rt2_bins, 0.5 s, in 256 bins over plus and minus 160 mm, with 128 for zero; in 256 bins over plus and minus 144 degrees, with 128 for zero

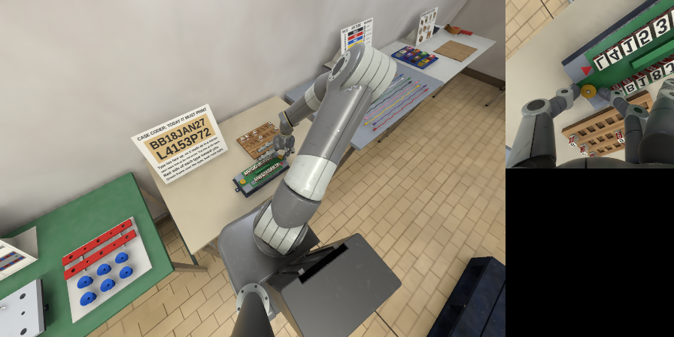R 425 -309 73, 0 0 -100, 48 88 0, 31, tips 0 -29 176, 30 123 158, 0 25 178, -30 123 158. Base. Camera -1 122 872, 46 -26 -85, -50 -87 0

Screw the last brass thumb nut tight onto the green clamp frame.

0 128 128 128 128 128 123 241 128 143 121 128 122 133 128 104 117 128 122 133 128 128 128
